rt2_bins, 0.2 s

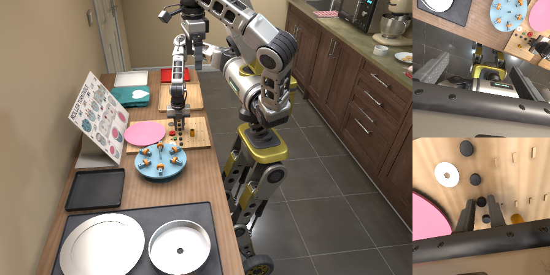R 302 -220 34, 0 0 -100, -99 15 0, 24. L 307 152 548, 0 0 -100, 0 -100 0, 110. Base. Camera 506 1025 921, -21 -77 -60, -96 26 0

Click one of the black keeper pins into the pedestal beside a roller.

0 128 128 127 128 128 128 200 128 128 128 128 128 128 0 128 128 128
